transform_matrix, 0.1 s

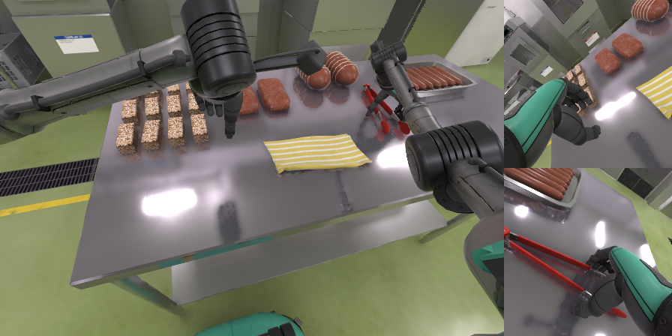R 595 -615 18, 14 -4 -99, -25 -97 0, 77, tips 15 1 124, 21 92 126, 4 93 125, -13 93 122, -28 95 107. L 469 -73 172, 14 -1 -99, -99 5 -14, 42, tips 15 -18 124, 21 -75 126, 4 -75 126, -13 -75 121, -27 -78 110. Camera 140 -22 427, 61 -20 -76, -27 -96 4
right matrix: 0.959 -0.248 0.136 0.595 -0.245 -0.969 -0.038 -0.615 0.141 0.003 -0.990 0.018; gripper: 0.077; thumb: 0.015 0.001 0.124; index: 0.021 0.092 0.126; middle: 0.004 0.093 0.125; ring: -0.013 0.093 0.122; little: -0.028 0.095 0.107
left matrix: -0.055 -0.989 0.139 0.469 -0.998 0.054 -0.009 -0.073 0.002 -0.139 -0.990 0.172; gripper: 0.042; thumb: 0.015 -0.018 0.124; index: 0.021 -0.075 0.126; middle: 0.004 -0.075 0.126; ring: -0.013 -0.075 0.121; little: -0.027 -0.078 0.110

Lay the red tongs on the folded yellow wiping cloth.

right matrix: 0.947 -0.239 0.213 0.606 -0.234 -0.971 -0.049 -0.624 0.219 -0.004 -0.976 0.019; thumb: 0.015 0.000 0.124; middle: 0.004 0.093 0.126; little: -0.029 0.093 0.108
left matrix: -0.055 -0.989 0.139 0.469 -0.998 0.054 -0.009 -0.074 0.002 -0.139 -0.990 0.172
